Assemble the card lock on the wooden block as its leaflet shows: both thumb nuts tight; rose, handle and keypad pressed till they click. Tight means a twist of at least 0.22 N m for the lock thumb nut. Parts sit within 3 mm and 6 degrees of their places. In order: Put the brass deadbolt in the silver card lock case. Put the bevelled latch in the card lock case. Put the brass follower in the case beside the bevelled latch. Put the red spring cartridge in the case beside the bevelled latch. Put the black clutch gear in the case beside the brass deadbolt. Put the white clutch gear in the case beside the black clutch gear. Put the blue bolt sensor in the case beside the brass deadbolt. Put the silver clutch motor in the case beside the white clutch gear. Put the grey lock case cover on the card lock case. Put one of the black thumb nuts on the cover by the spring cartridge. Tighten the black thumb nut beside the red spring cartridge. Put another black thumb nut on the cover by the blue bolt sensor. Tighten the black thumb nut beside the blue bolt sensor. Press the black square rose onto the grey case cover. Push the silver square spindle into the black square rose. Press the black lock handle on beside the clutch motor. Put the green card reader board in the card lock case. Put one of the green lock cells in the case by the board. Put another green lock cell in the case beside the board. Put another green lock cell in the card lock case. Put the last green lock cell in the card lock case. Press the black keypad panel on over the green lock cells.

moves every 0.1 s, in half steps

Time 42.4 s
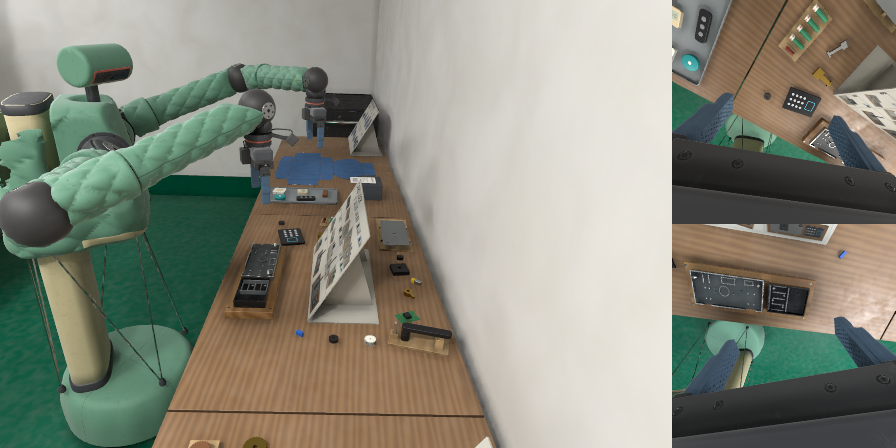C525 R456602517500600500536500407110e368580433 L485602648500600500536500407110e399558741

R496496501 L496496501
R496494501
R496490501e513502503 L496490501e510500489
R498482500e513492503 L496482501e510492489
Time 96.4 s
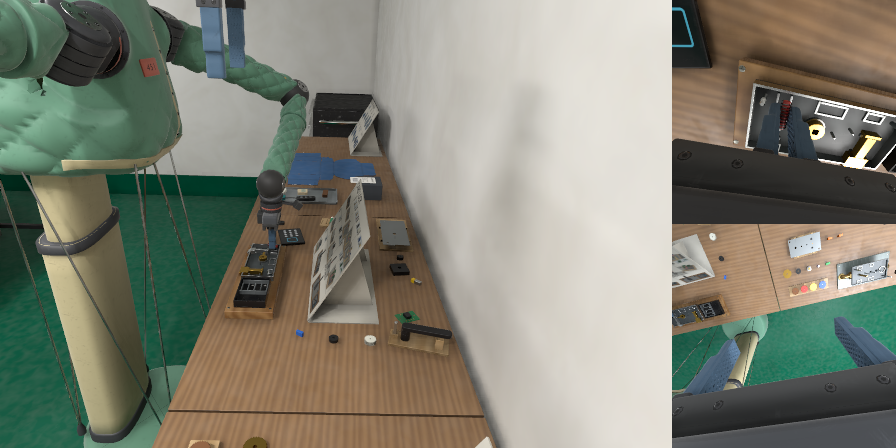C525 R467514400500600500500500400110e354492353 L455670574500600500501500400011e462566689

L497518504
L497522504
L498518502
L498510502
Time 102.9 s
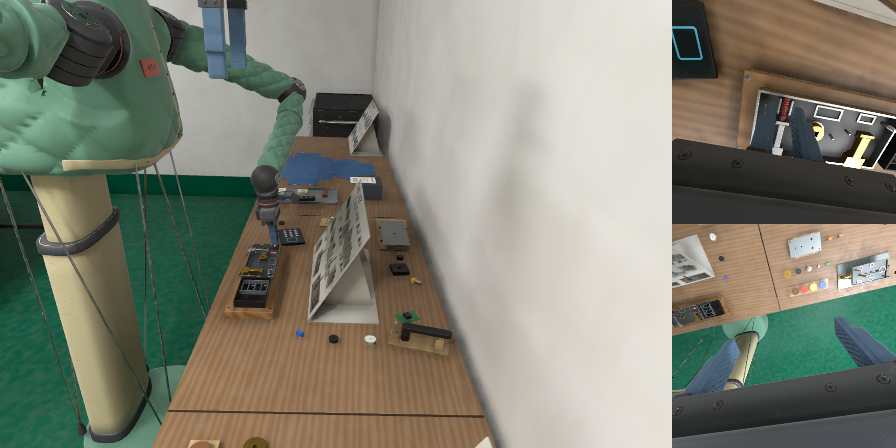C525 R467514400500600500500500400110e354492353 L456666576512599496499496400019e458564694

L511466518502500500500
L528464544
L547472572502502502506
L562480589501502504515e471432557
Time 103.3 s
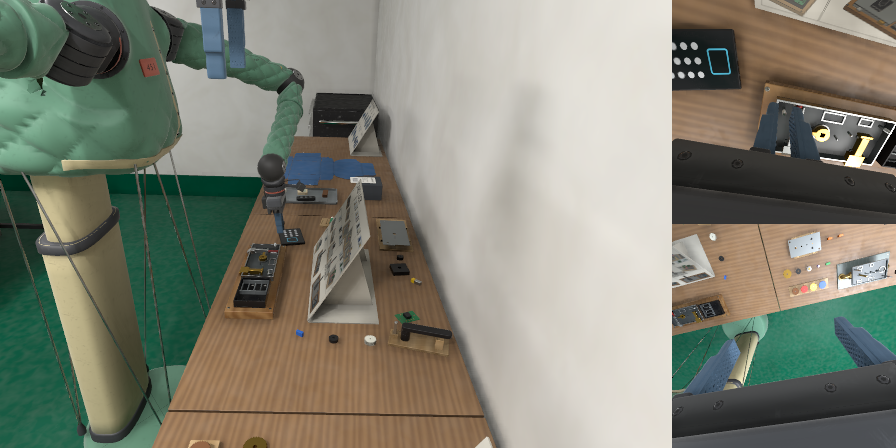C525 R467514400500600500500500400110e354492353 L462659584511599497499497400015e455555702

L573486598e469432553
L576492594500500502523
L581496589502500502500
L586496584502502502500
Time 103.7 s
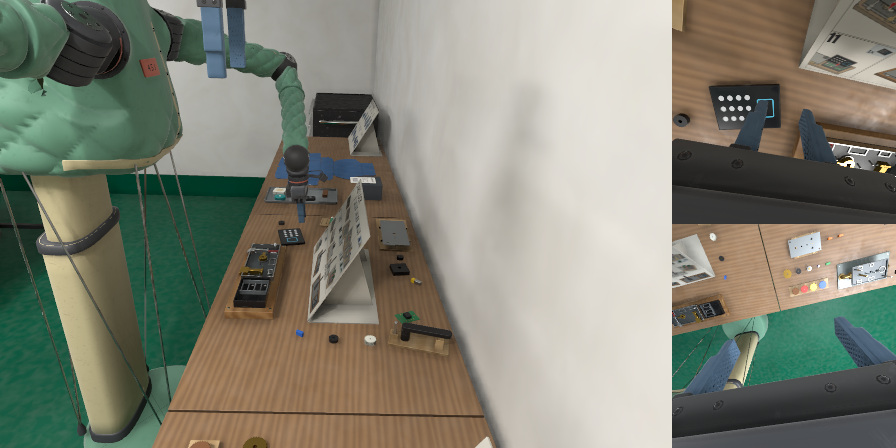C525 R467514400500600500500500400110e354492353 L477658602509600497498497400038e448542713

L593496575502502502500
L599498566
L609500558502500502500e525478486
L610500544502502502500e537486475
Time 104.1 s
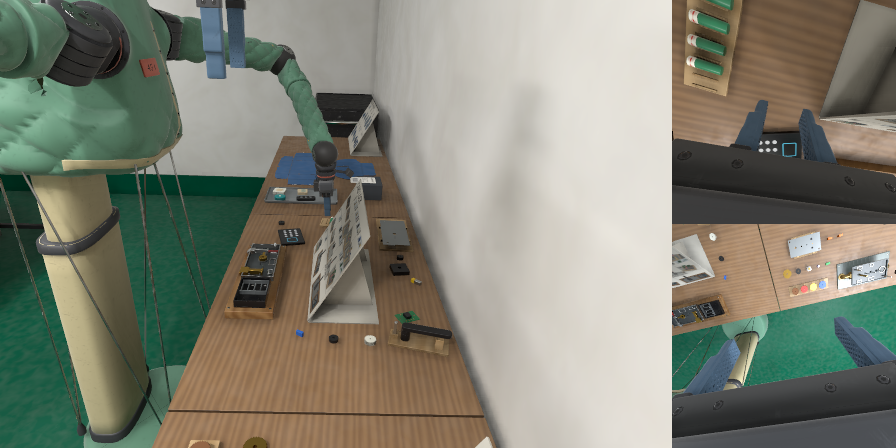C525 R467514400500600500500500400110e354492353 L499658618507600498497498400038e448536714

L612500532e545494466
L618502523502502500500
L620504509502502502500
L617506496
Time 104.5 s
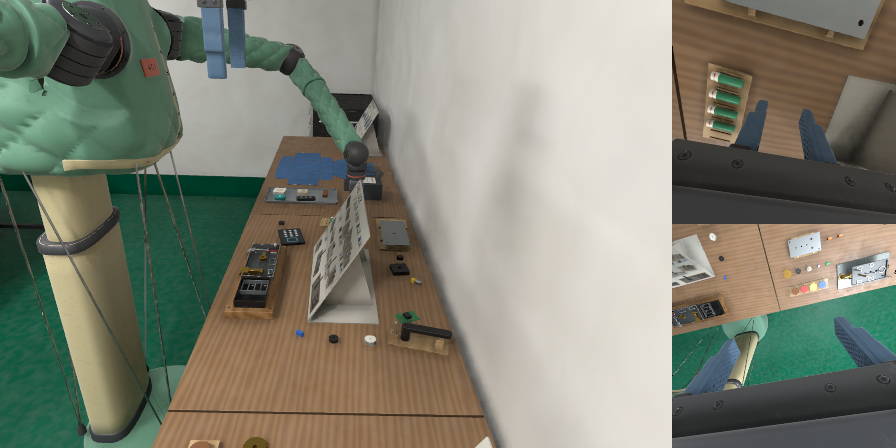C525 R467514400500600500500500400110e354491354 L529659623504600499496499400038e458536706

L613508483502500500500
L609512472502500500500e576522413
L605516453502502502500
L594520435
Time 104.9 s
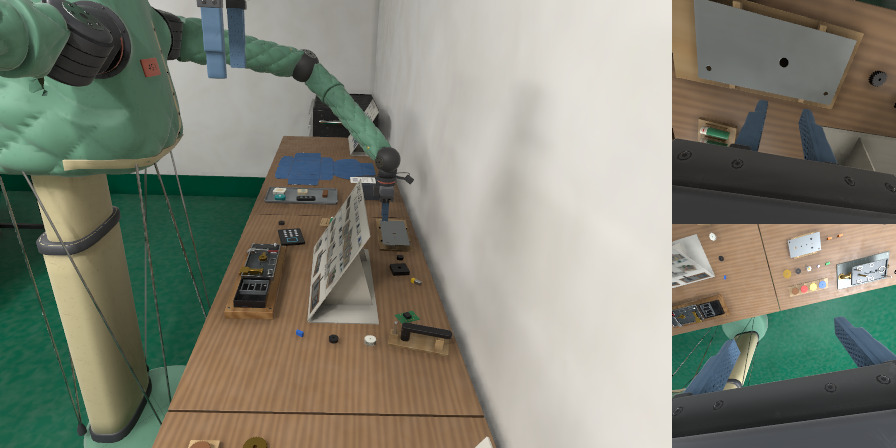C525 R467514400500600500500500400110e353491354 L554662616502600500495500400038e472540689

L569530418502502500500
L545536403502502500500
L518542398
L498544406502500500500
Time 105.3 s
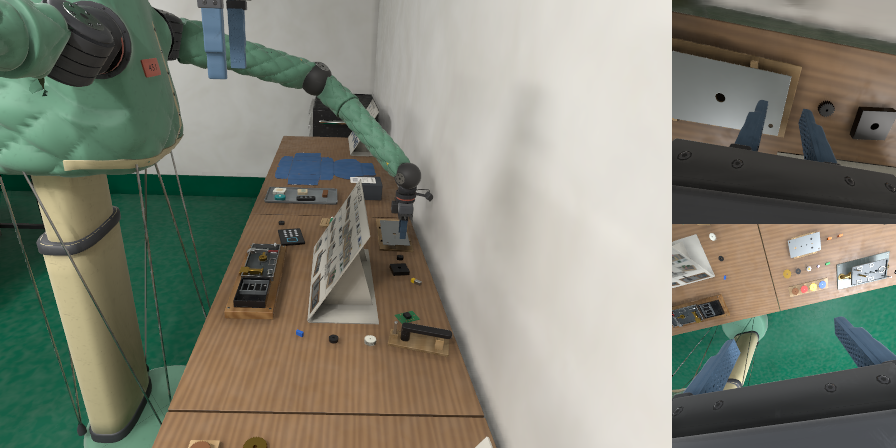C525 R467514400500600500500500400110e353491354 L565670596501600501494501400038e483548668

L488538426
L486532446500502500500
L491518474
hold
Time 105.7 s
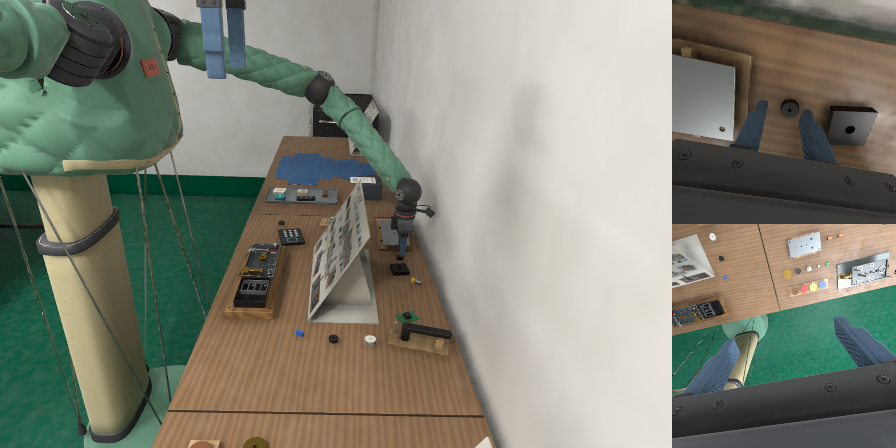C525 R467514400500600500500500400110e353491354 L563678584500600502493502400038e486554659

L496498499
hold
hold
hold
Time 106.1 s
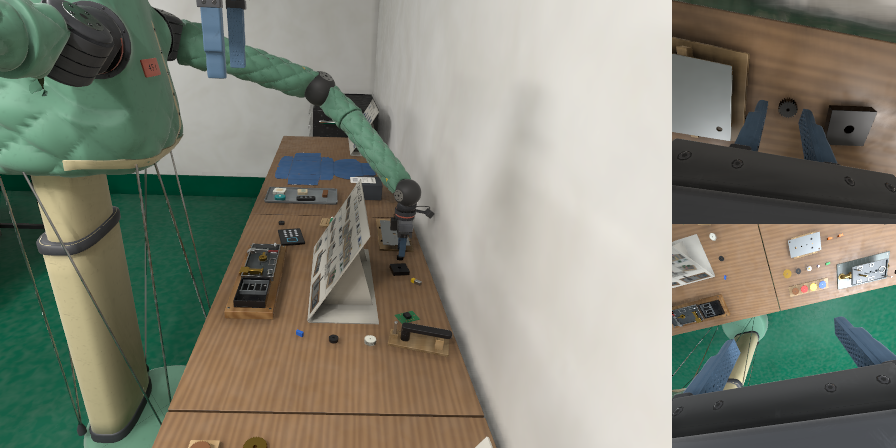C525 R467514400500600500500500400110e353491354 L563678583500600502493502400038e486554658

hold
L498496500
hold
hold
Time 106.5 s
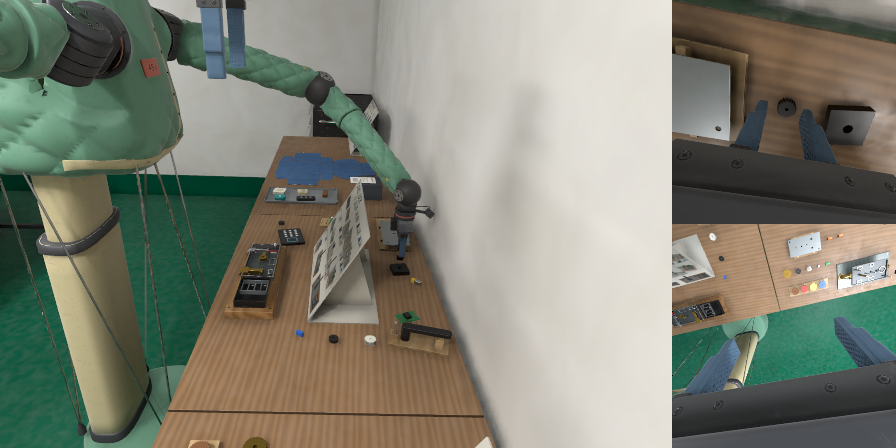C525 R467514400500600500500500400110e353491354 L563678583500600502493502400038e486554658

L496514499498500502500
L494528497
L494522497498500500500
L498506500
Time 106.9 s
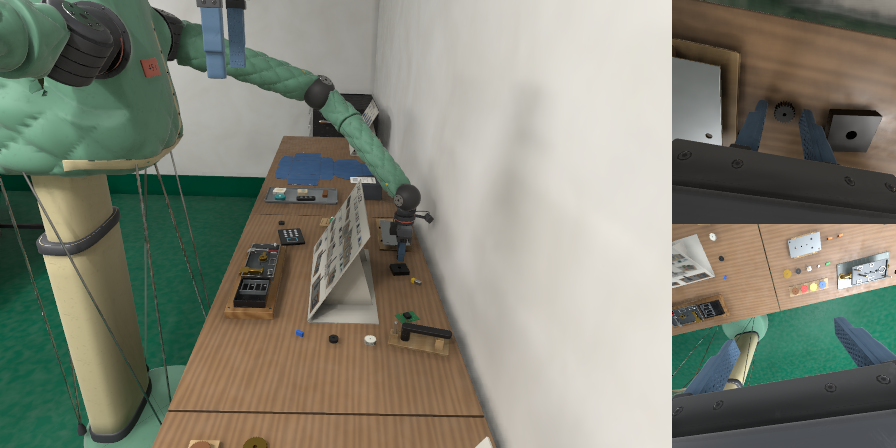C525 R467514400500600500500500400110e353491354 L562682582500600500493500400038e486557657

hold
hold
L497496504500500500463
hold
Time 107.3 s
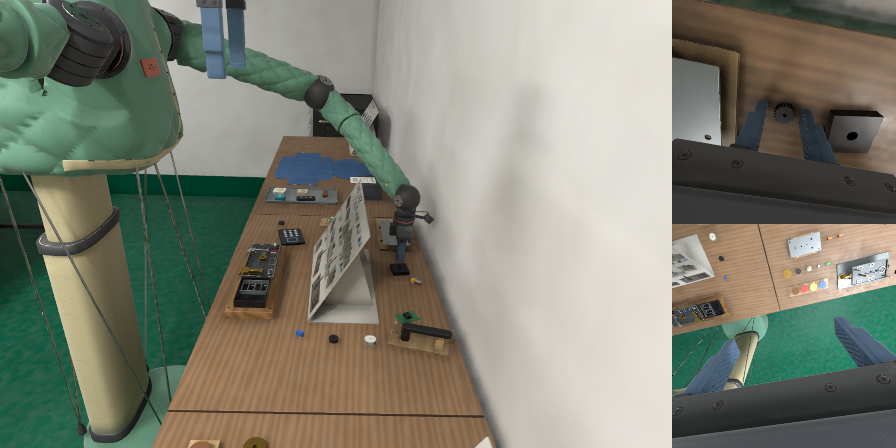C525 R467514400500600500500500400110e353491354 L562682582500600500493500400038e486557657

hold
hold
hold
hold
L498484502
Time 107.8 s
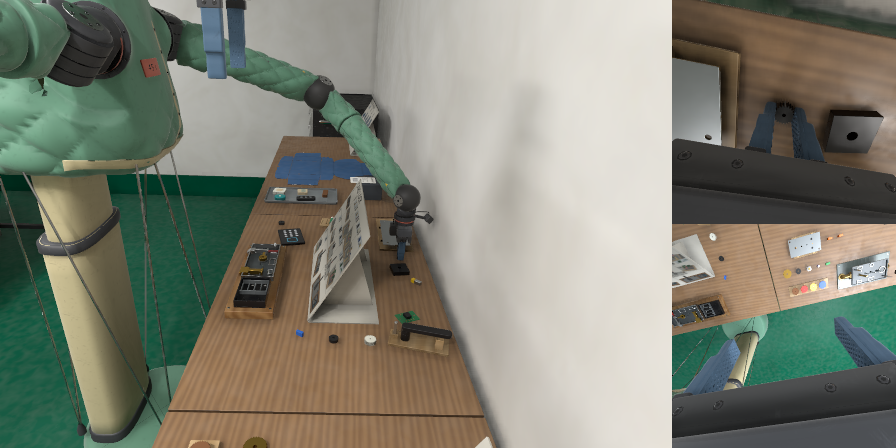C525 R467514400500600500500500400110e353491354 L562682582500600500493500400020e486557657

L497466504500498500500
L501442518500492500500e506468513
L501422535500486500500
L500406555500474500500
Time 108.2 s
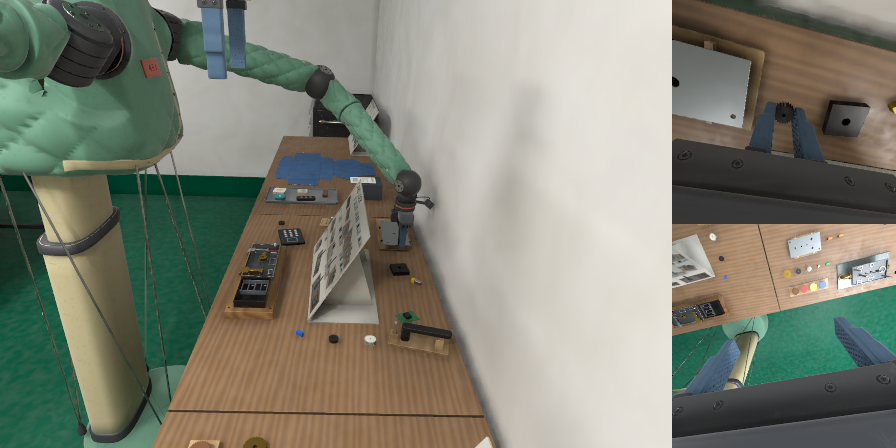C525 R467514400500600500500500400110e353491354 L563669587500600500501500400020e486549663

L493396568498464500500
L486392575498460500500
L473398574500460502500
L457402573502460502500
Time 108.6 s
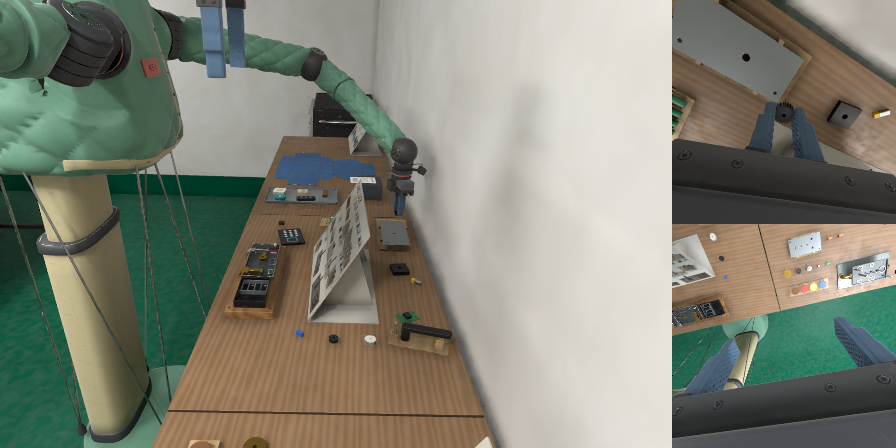C525 R467514400500600500500500400110e353491354 L560649601501600500527500404020e479536681

L438410566500460502500e458448571
L414428553500460500500
L395446539500460500500
L380468522500460502500
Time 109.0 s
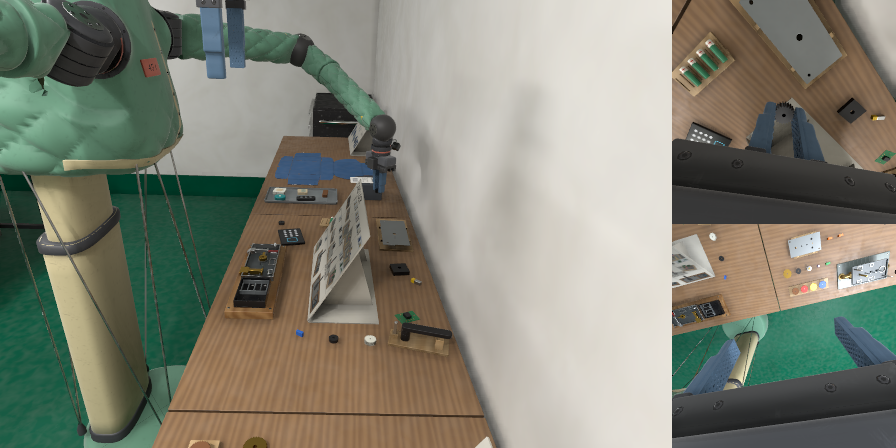C525 R467514400500600500500500400110e353491354 L540632613501600500558499418020e466526700

L375484506500460502500
L371498493500460502500e461504535
L373508482500460502500e471506525
L377516472500460502500
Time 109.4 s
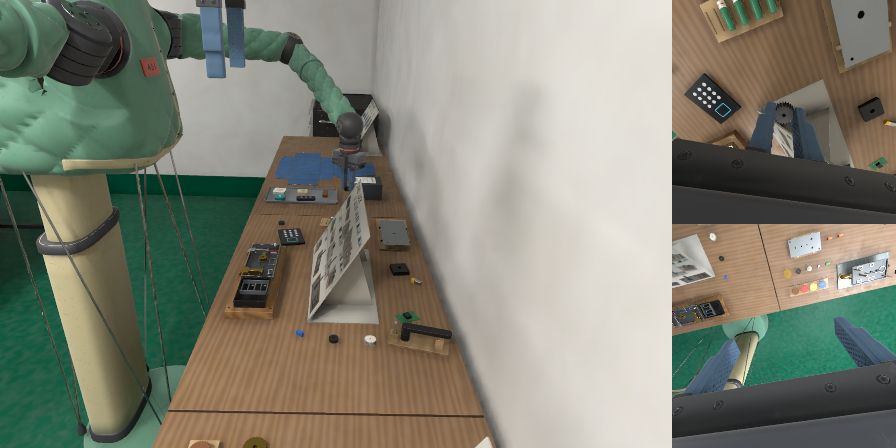C525 R467514400500600500500500400110e353491354 L512632611501600500580500439020e455526710

L379522464500460500500
L382528457500460500500
L388530450500460502500e507542487
L393534441500460502500e519546475
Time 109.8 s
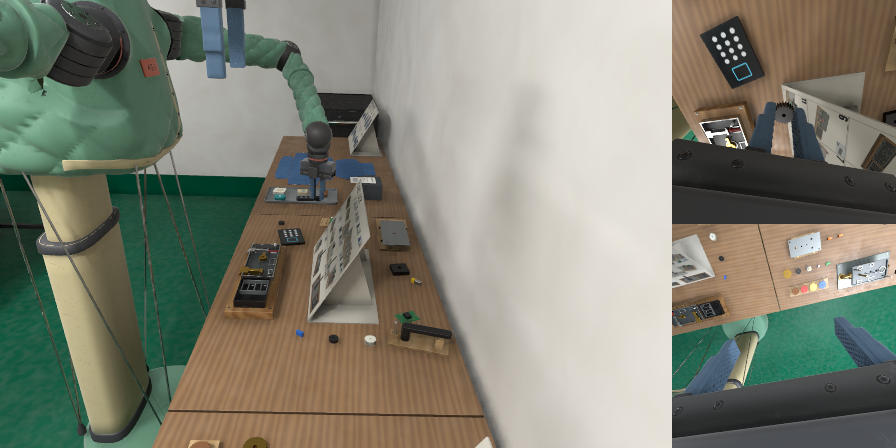C525 R467514400500600500500500400110e354492354 L487639601500600501594500467020e452533712

L403538434500462500500e528556463
L410542426500462500500e533566454
L418546419500462500500e536580442
L425548412498466500500e540582428
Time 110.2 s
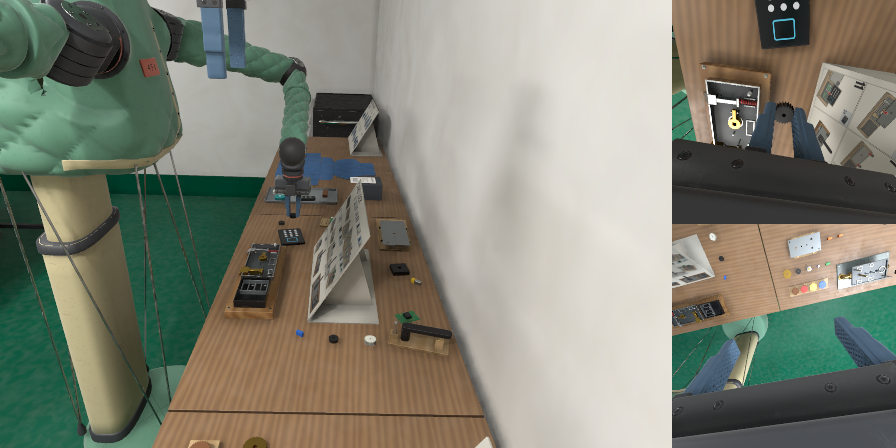C525 R467514400500600500500500400110e354492353 L471647586500600501600500491020e458547702

L430550407498472500500
L441552405500484500500
L446556402500494500500
L455554408
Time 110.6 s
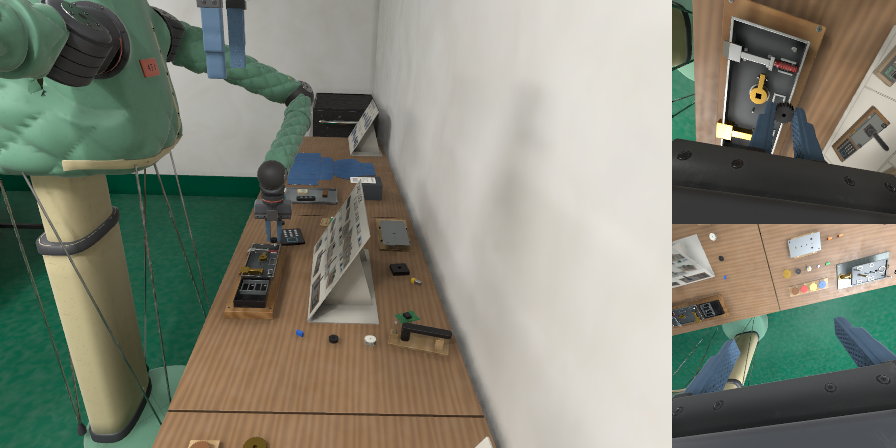C525 R467514400500600500500500400110e354492353 L457660565499600501600501505020e466566684

L463552417e528564410
L471544431e521550423
L481532453e513536445
L488516479
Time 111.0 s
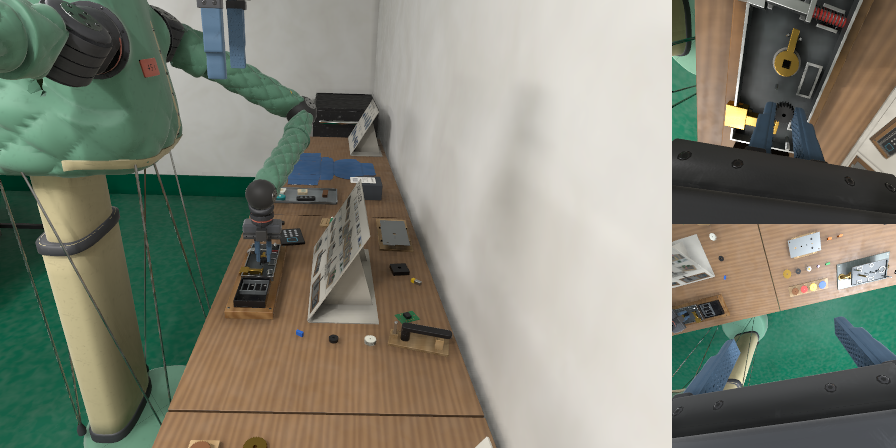C525 R467514400500600500500500400110e354492353 L451669550500600501600500505020e470578668

L495504495
hold
hold
hold
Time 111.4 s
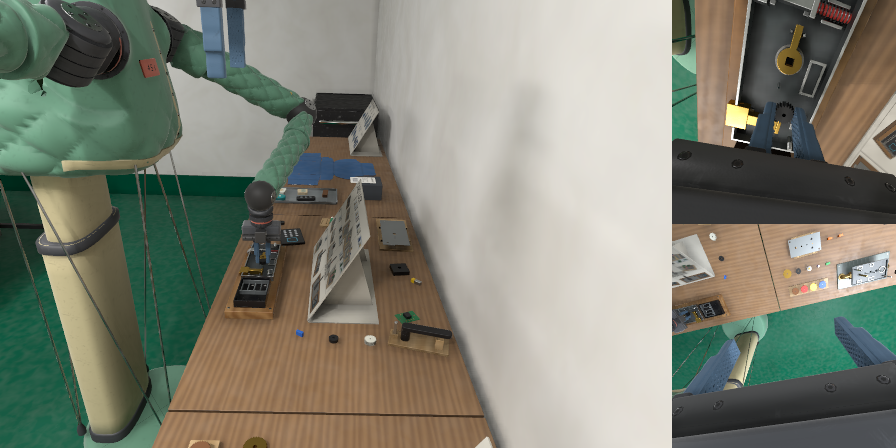C525 R467514400500600500500500400110e354492353 L450670549500600501600500505020e470579667

hold
L498502502
L497506504498502500500
L497512504
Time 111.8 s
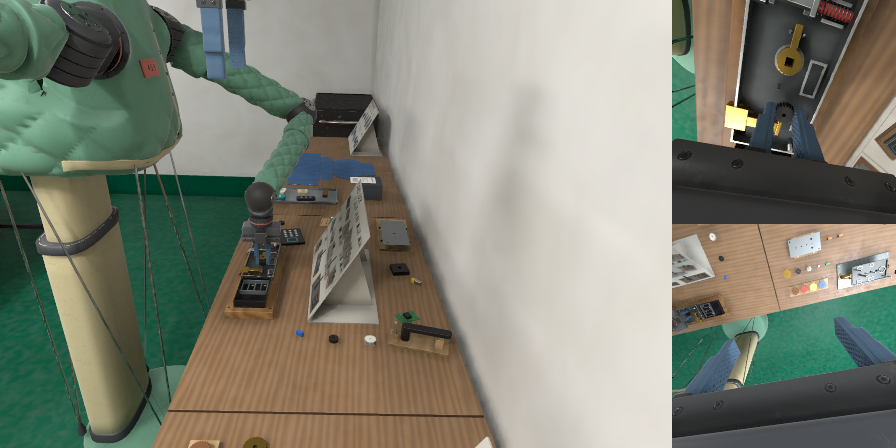C525 R467514400500600500500500400110e354492353 L450671549500600500600500504020e470579667

L497514504
L498516502
L498516502
hold
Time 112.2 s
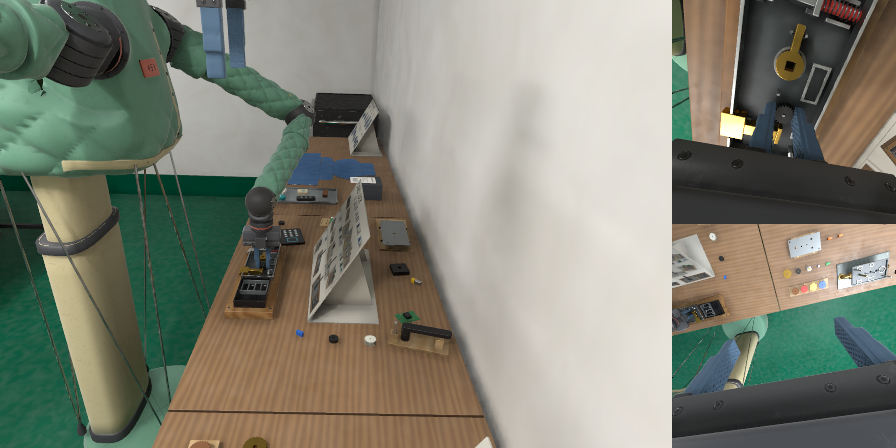C525 R467514400500600500500500400110e354492353 L450675549500600500600500504020e469581667

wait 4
L498500502
hold
hold
L500500502500500500514
L500500502500500500507
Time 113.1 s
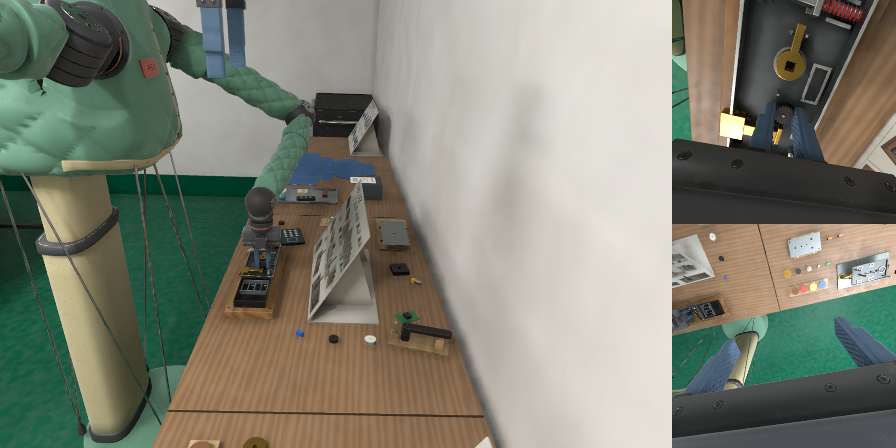C525 R467514400500600500500500400110e354492353 L450675549500600500600500504020e469581667

hold
hold
R502516509 L496484501
R513552519 L496460501
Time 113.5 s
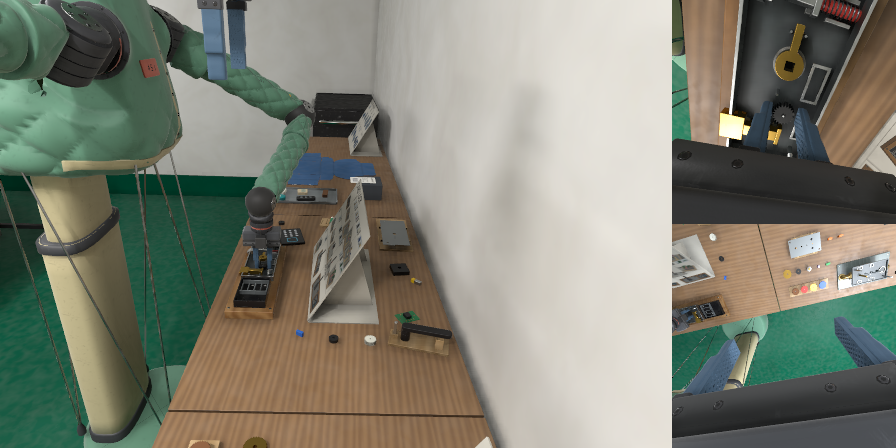C525 R468516401500600500500500400110e355492353 L450674549500600500600500504027e469580667

R523584529500508500500 L499444518500502500500
R532602535500524500500 L498444544500508500500e505452538
R537610540500534500500 L496452573500514500500e494440562
R539606540500536498500 L494460595500518500500e478436583
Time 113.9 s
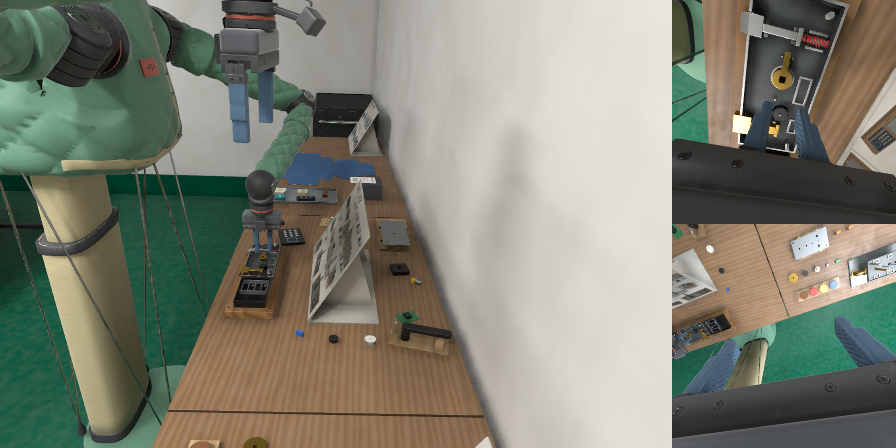C525 R475537407499600500485500401110e362497352 L450663557500600500600500498027e469571677

R541606543500538498500 L493462611500520500509e463432597
R543604543498540500500 L492464617500520500500e454428599
R545602543498540500460 L492468615500520500500e447428596
R549606544500540498460 L494472617502520500500e435430595
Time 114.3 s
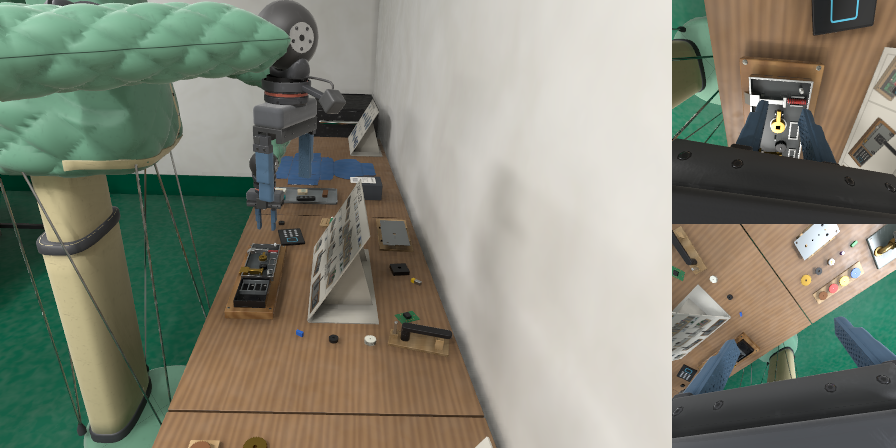C525 R484558415499600500460500409110e377513352 L449657579500600500599500485036e458556699

R549604542500538498460 L494474617502518500500e428428590
R549604542500538498460 L494474617500520500500e418426586
R550604544498538498468 L496474617500520500500e409428582
R550600546498538500500 L498474618502520502500e402432577
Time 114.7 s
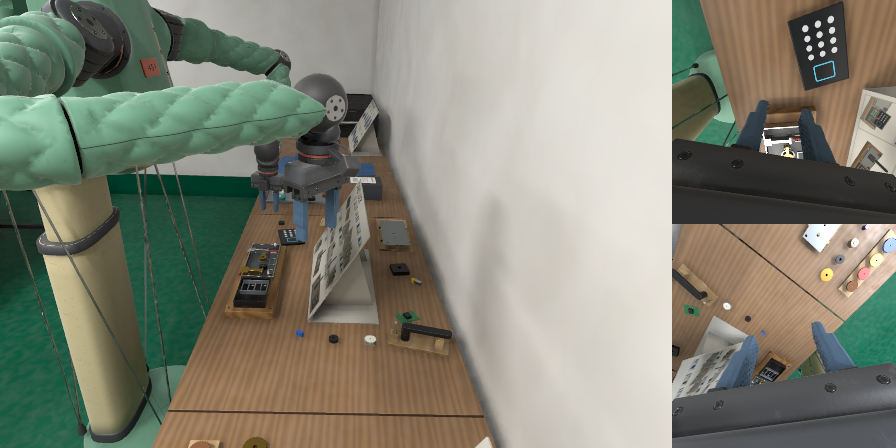C525 R497585425500600500432500427051e391532355 L449650607501600500595499468036e438540720

R548598546500538500500 L498472616502520502500e397434570
R550602546500538498500 L498464614500518500500e386438562
R548602546498538498500 L496464605500518500500e378456554
R550602546498540498500 L495468599500518500500e376472543
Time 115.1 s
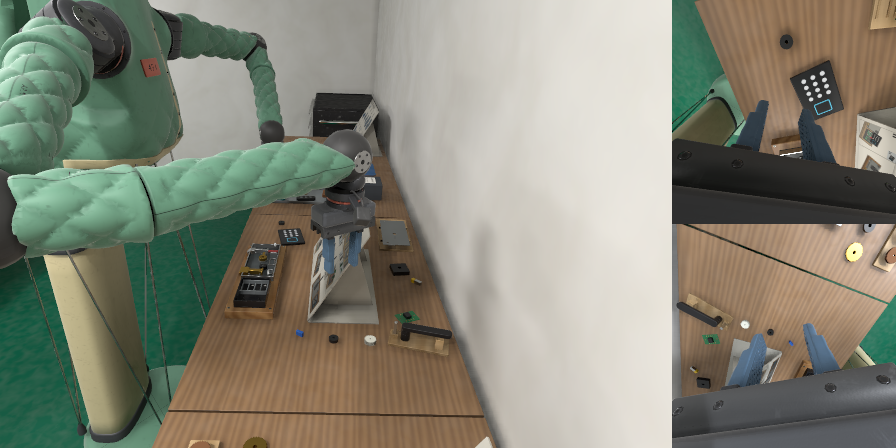C525 R508608435500600500414500450044e404551362 L449643632500600500589500455036e411527735

R550600548498540498500 L496478585502514500500
R548602548500538500500 L496488562502510500500
R550604548500538500500 L498496540500506500500
R548600548498538498500
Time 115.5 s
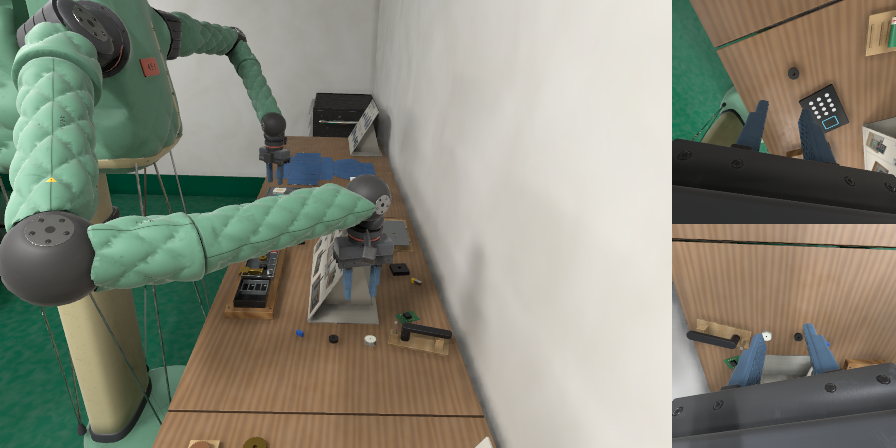C525 R519631445499600500403499478044e415570374 L449641646500600500585500448036e394523740

R545602551498540498500
R540602555500540498500
R532600557500532498500 L496496499
R525600562500522498500
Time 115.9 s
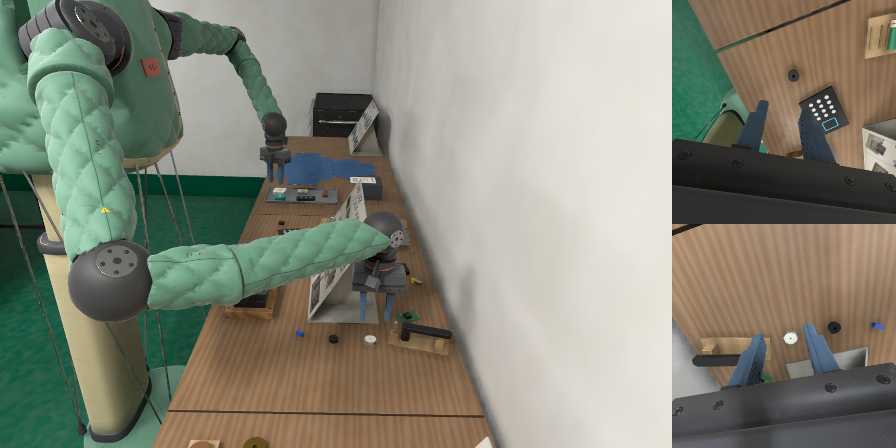C525 R528654457499600500400499506044e424586388 L449641646500600500585500448036e393523741

R514594564500512498500
R502586562
R494572554
R489554537e507538540
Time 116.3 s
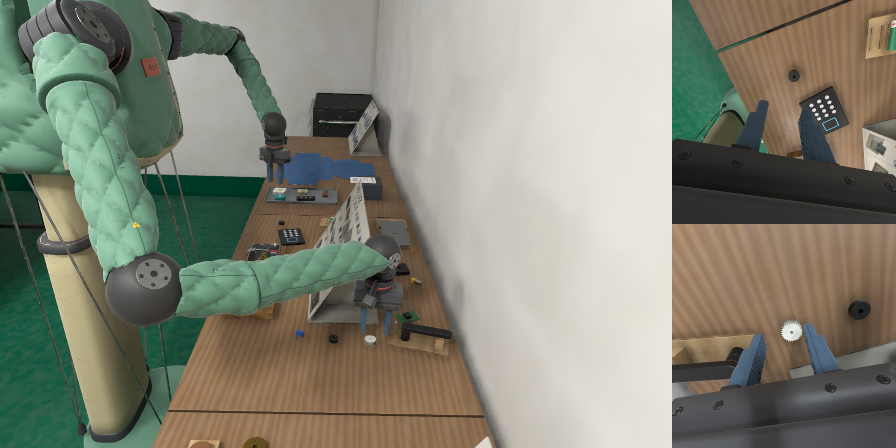C525 R530673471499600500401499511044e428597399 L449641647500600500585500448036e393523741

R490532520
R492514509
hold
hold
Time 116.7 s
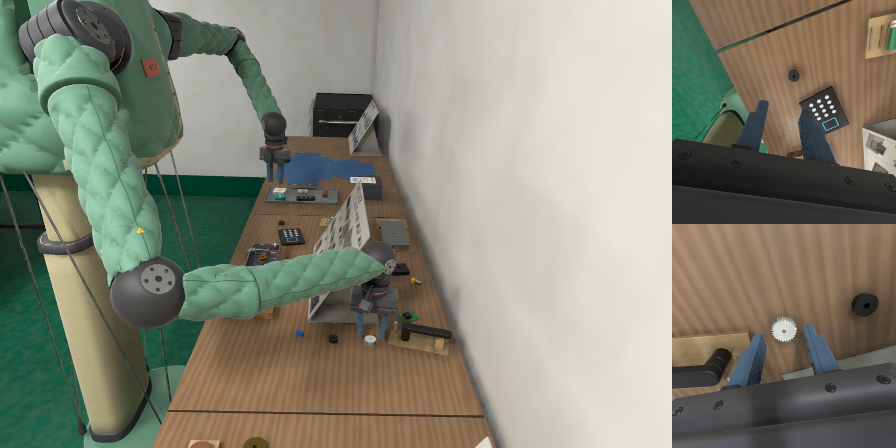C525 R529678474500600500401500511044e427600402 L449641646500600500585500448036e393523741

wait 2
R498496498 L498498498
R497494495 L499498496
L499496496
L499496496
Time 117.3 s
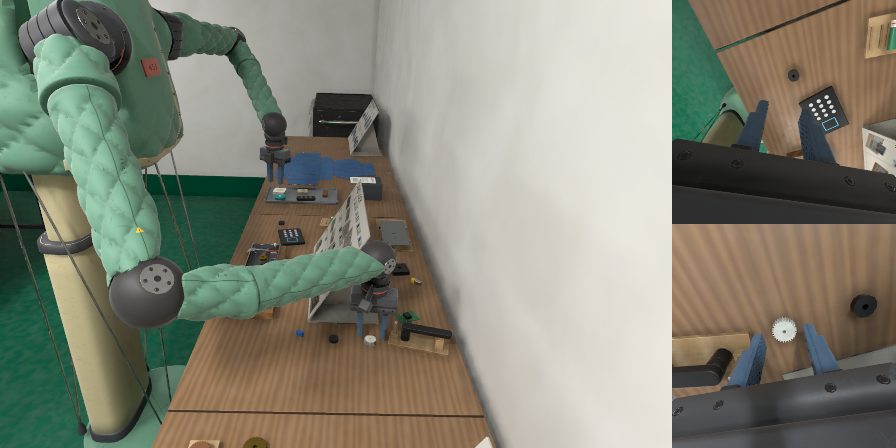C525 R529678474500600500401500511044e427600401 L449641646500600500585500448036e393523741

hold
hold
R498514498
R498528498
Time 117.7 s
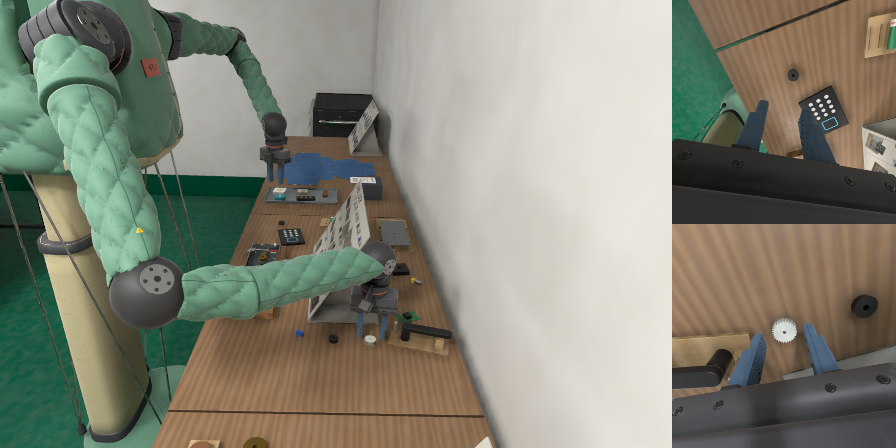C525 R529679474500600500401500511044e427600402 L449641646500600500585500448036e393523741

R496522499
R498508498
hold
hold
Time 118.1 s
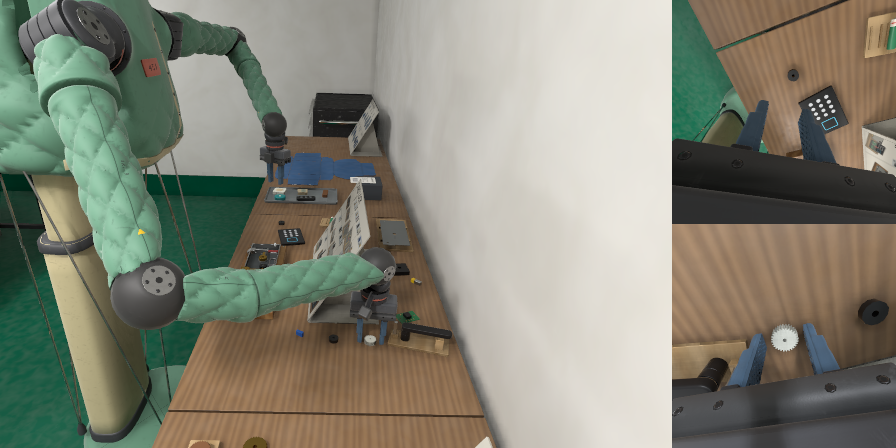C525 R529682473500600500401500511044e427601403 L449641646500600500585500448036e393523741

R496498499500502500460
R498498500500502500460
R498498500500500500460
R498498498500498500471
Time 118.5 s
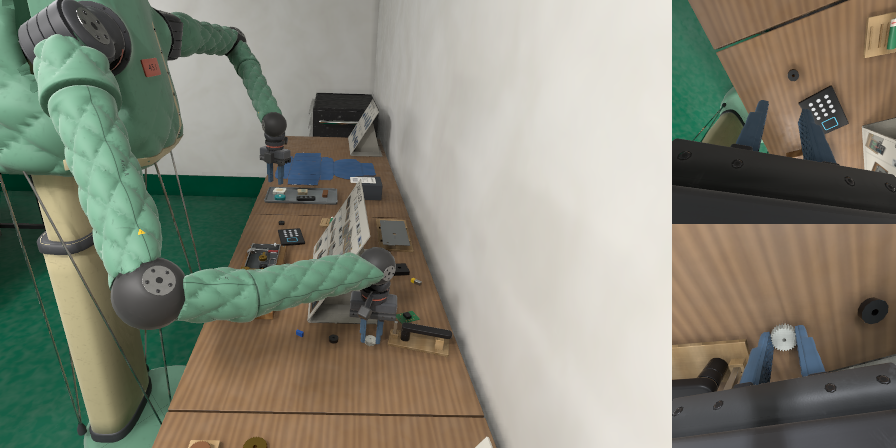C525 R529682474500600500401500512026e427601403 L449641646500600500585500448036e393523741

hold
hold
R498498500
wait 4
R498484498
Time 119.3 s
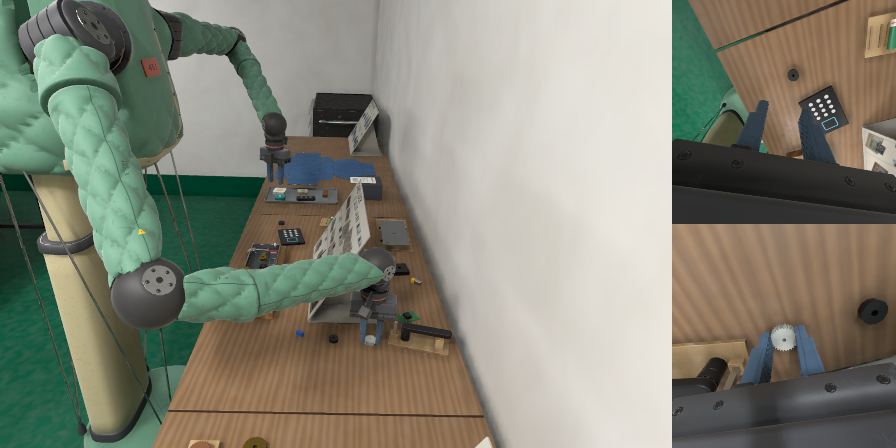C525 R529682474500600500401500511026e427601403 L449641646500600500585500448036e393523741

R499470494
R505454473
R506442448
R490434427
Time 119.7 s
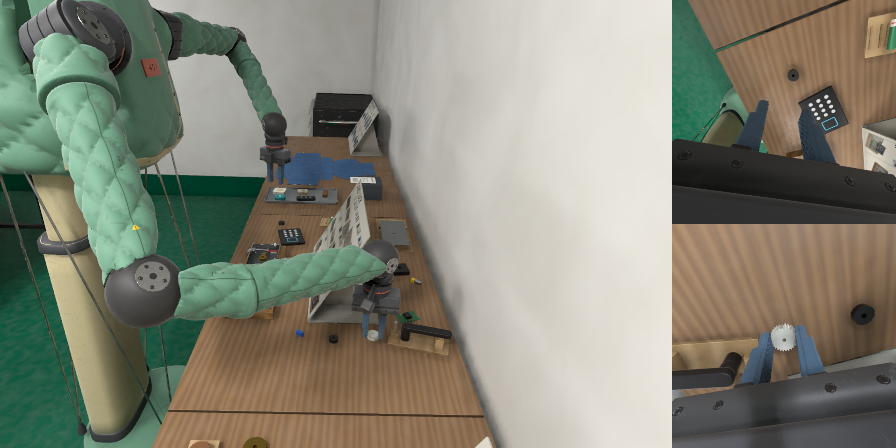C525 R530673468500600500401500511026e426596398 L449641646500600500585500448036e393523741

R467428418
R438422441
R415424475500498500500e449462445
R401430507500494500500
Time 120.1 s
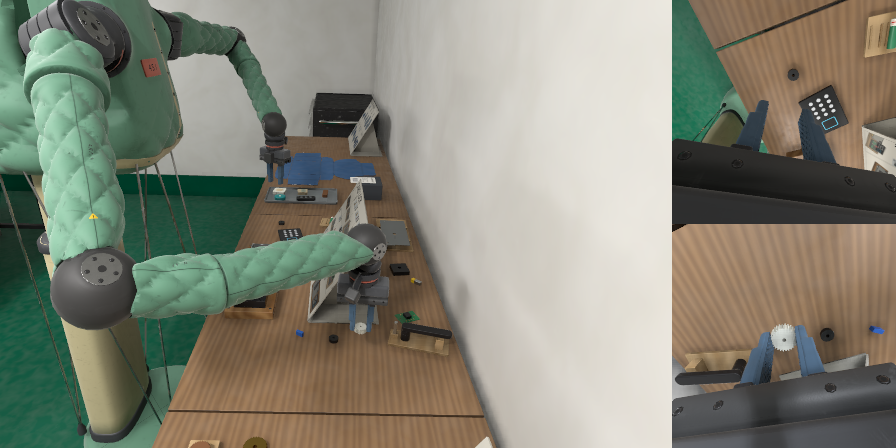C525 R518657456501600500401501510026e415585383 L449640646500600500585500448036e393523741

R394440532500494502500
R398456554500494502500
R401470570500494502500
R408486584500494502500
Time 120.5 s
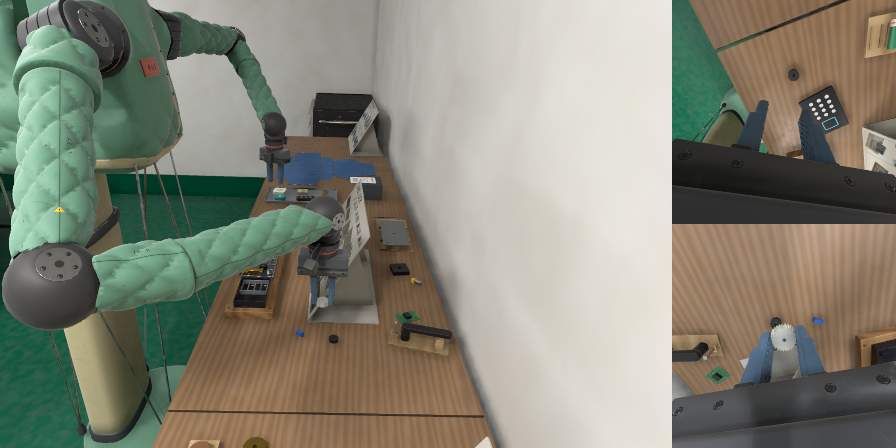C525 R495647467500600499400501506026e408581377 L449641646500600500585500448036e394523741

R417496594502494502500
R421506603502492500500
R427512602500494500500
R431518603500494500500
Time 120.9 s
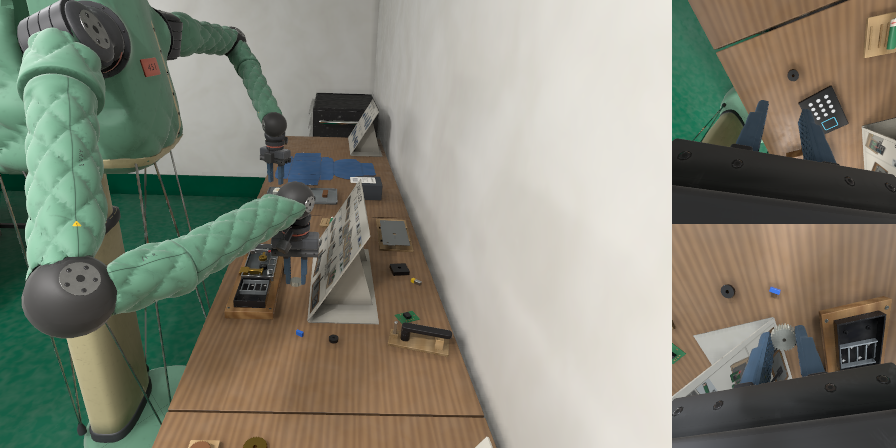C525 R479648489500600499400500501026e409591384 L449641646500600500585500448036e394523740

R435522604500494500500
R439526604500494500500e514574574
R443528605502494500500
R445530605502494500500
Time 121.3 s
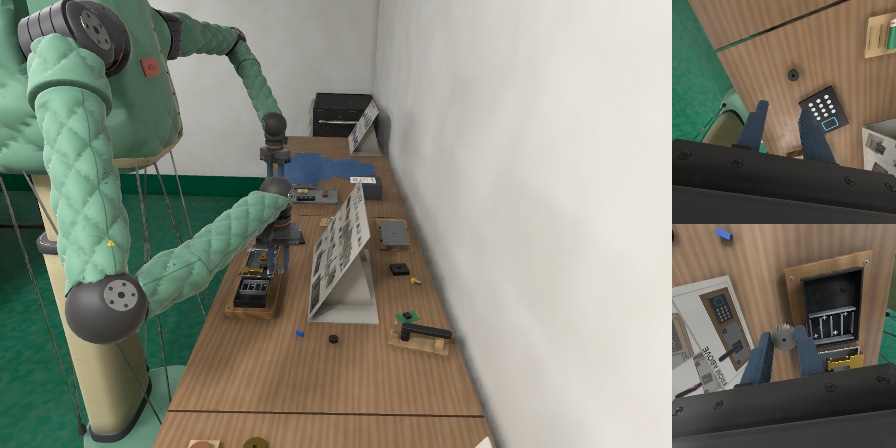C525 R467653510500600499400500497026e412606399 L449641646500600500585500448036e394523740

R445534604500494500500
R445538605500492500500e526554587
R449536604e544536580
R452538601502494500500e544532580
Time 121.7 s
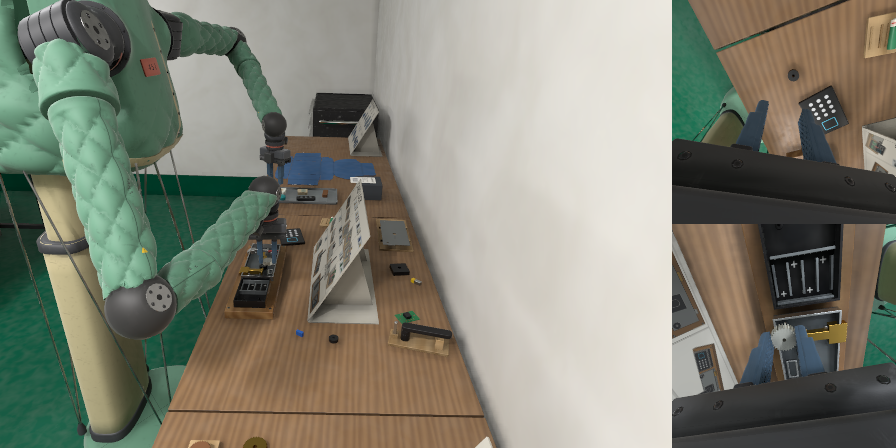C525 R456661533500600499400500492026e418617417 L449641646500600500585500448036e394523740

R458538592502494500500e549520573
R466530573502496500500e539514561
R474522552502496500500
R483512525
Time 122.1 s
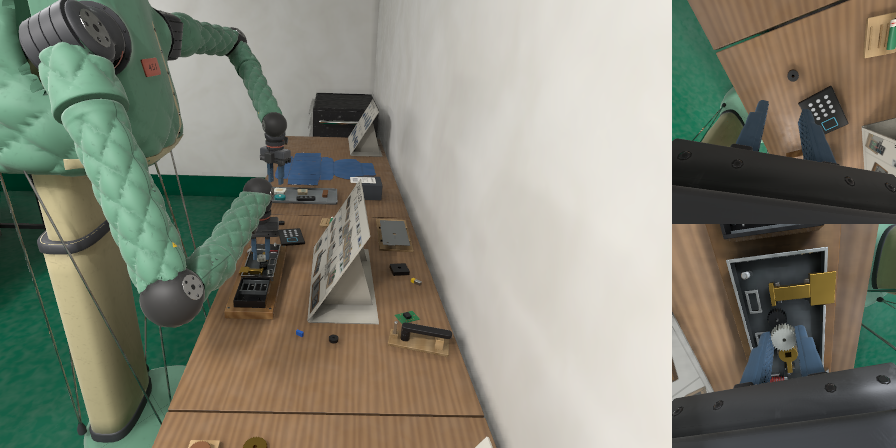C525 R448670553500600500401500488026e425621430 L449641646500600500585500448036e394523740

hold
R498498498
hold
hold
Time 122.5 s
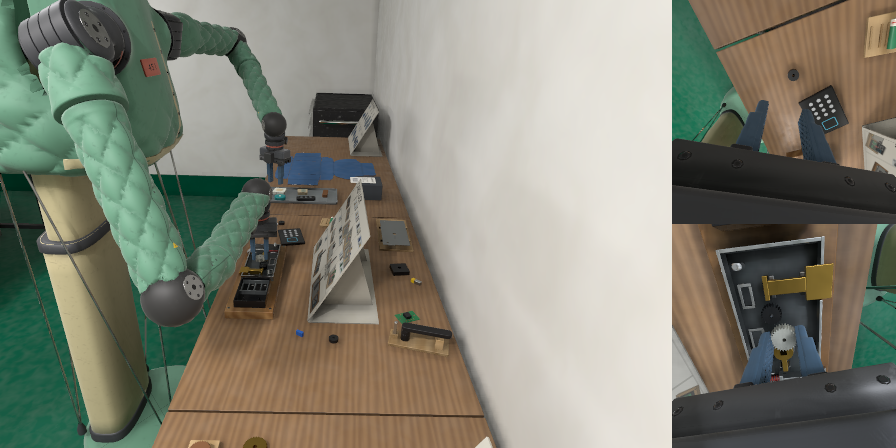C525 R447671554500600500401500487026e424622430 L449641646500600500585500448036e394523740

hold
R500500498498502500500
R498504498
R498508498500502500500
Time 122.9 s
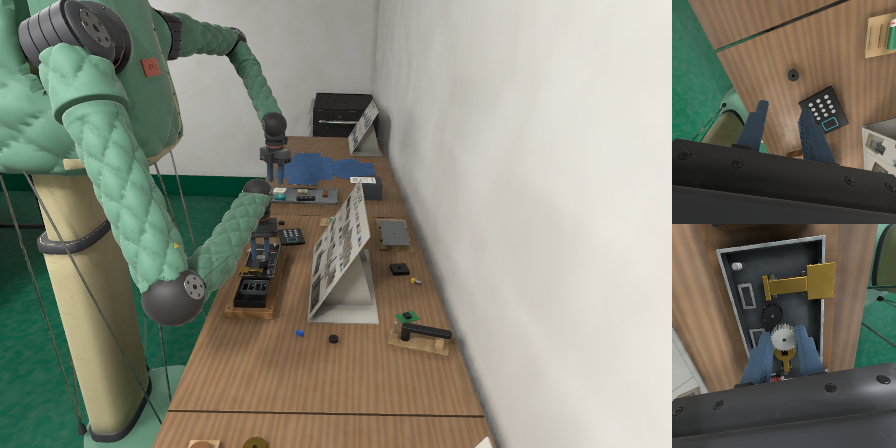C525 R447671554500600499401500488026e425622431 L449641646500600500585500448036e394523740

R498514498
R499516496
R500518498
hold
